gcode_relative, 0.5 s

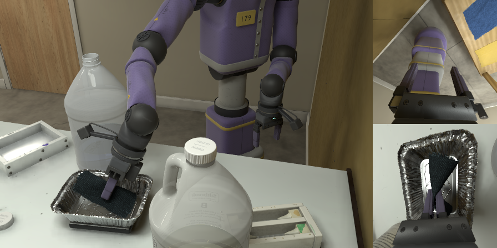R 321 -545 921, -4 -50 -87, -80 53 -27, 5. L 225 -29 831, 0 0 -100, 0 -100 0, 68. Camera 922 -674 1428, -76 41 -50, 48 88 -2

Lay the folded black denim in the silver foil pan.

T1 G91 G1 X0.5 Y0.2 Z-7.7 A0.0 B0.0 C0.0 S6.3
